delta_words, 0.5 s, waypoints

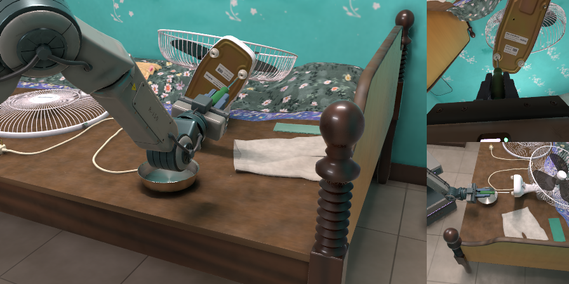R 5 299 963, 41 -17 89, -90 -25 37, 20. Camera 1007, -1 39 92, 100 2 0

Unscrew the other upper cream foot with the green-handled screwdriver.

R left 1 up 2 tipaway 27 ccw 9 tipleft 61 close 20
